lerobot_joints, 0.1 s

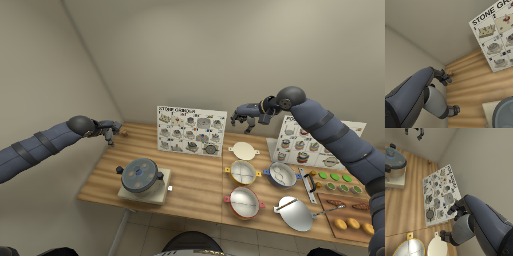R joints 47 51 -42 109 70 -71 -2, 531 -199 377, 0 0 -100, 70 71 0, 27, tips 14 18 124, 15 75 126, 6 44 74, -10 40 66, -22 40 60. L joints 44 67 -58 105 41 -60 52, 543 373 284, -2 4 -100, -99 -15 1, 58, tips 15 -10 125, 24 -83 126, 6 -83 126, -10 -40 66, -21 -39 59. Torso joints 921. Base. Head 0 49. Camera 128 0 830, 66 0 -75, 0 -100 0
{"right_j1.pos": 46.8, "right_j2.pos": 51.2, "right_j3.pos": -42.4, "right_j4.pos": 108.8, "right_j5.pos": 69.9, "right_j6.pos": -71.1, "right_j7.pos": -2.3, "right_grip.pos": 28, "right_thumb_x.pos": 14.3, "right_thumb_y.pos": 17.8, "right_thumb_z.pos": 124.0, "right_index_x.pos": 15.0, "right_index_y.pos": 75.3, "right_index_z.pos": 125.7, "right_middle_x.pos": 6.0, "right_middle_y.pos": 43.6, "right_middle_z.pos": 74.3, "right_ring_x.pos": -9.8, "right_ring_y.pos": 40.1, "right_ring_z.pos": 65.7, "right_little_x.pos": -21.5, "right_little_y.pos": 39.5, "right_little_z.pos": 59.8, "left_j1.pos": 43.6, "left_j2.pos": 67.0, "left_j3.pos": -58.0, "left_j4.pos": 105.2, "left_j5.pos": 41.1, "left_j6.pos": -59.8, "left_j7.pos": 51.8, "left_grip.pos": 61, "left_thumb_x.pos": 14.9, "left_thumb_y.pos": -10.3, "left_thumb_z.pos": 124.8, "left_index_x.pos": 24.1, "left_index_y.pos": -83.4, "left_index_z.pos": 125.6, "left_middle_x.pos": 6.2, "left_middle_y.pos": -83.4, "left_middle_z.pos": 125.9, "left_ring_x.pos": -9.8, "left_ring_y.pos": -40.3, "left_ring_z.pos": 65.7, "left_little_x.pos": -21.4, "left_little_y.pos": -39.3, "left_little_z.pos": 59.1, "t1.pos": 921.1, "forward.pos": 0.0, "left.pos": 0.0, "turn_left.pos": 0.0, "pan.pos": 0.1, "tilt.pos": 48.7}

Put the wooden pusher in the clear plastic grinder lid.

{"right_j1.pos": 46.6, "right_j2.pos": 51.2, "right_j3.pos": -42.5, "right_j4.pos": 108.7, "right_j5.pos": 69.8, "right_j6.pos": -70.8, "right_j7.pos": -2.4, "right_grip.pos": 28, "right_thumb_x.pos": 13.6, "right_thumb_y.pos": 17.0, "right_thumb_z.pos": 124.0, "right_index_x.pos": 14.9, "right_index_y.pos": 75.1, "right_index_z.pos": 125.6, "right_middle_x.pos": 6.0, "right_middle_y.pos": 43.7, "right_middle_z.pos": 74.4, "right_ring_x.pos": -9.8, "right_ring_y.pos": 40.0, "right_ring_z.pos": 65.3, "right_little_x.pos": -21.8, "right_little_y.pos": 39.6, "right_little_z.pos": 59.1, "left_j1.pos": 48.1, "left_j2.pos": 61.3, "left_j3.pos": -59.0, "left_j4.pos": 98.3, "left_j5.pos": 39.1, "left_j6.pos": -65.1, "left_j7.pos": 51.7, "left_grip.pos": 61, "left_thumb_x.pos": 15.1, "left_thumb_y.pos": -10.0, "left_thumb_z.pos": 124.8, "left_index_x.pos": 24.1, "left_index_y.pos": -83.6, "left_index_z.pos": 125.6, "left_middle_x.pos": 6.1, "left_middle_y.pos": -83.5, "left_middle_z.pos": 125.9, "left_ring_x.pos": -9.8, "left_ring_y.pos": -40.4, "left_ring_z.pos": 65.6, "left_little_x.pos": -21.4, "left_little_y.pos": -39.3, "left_little_z.pos": 58.5, "t1.pos": 923.4, "forward.pos": 0.1, "left.pos": 0.0, "turn_left.pos": 0.0, "pan.pos": -0.1, "tilt.pos": 48.6}
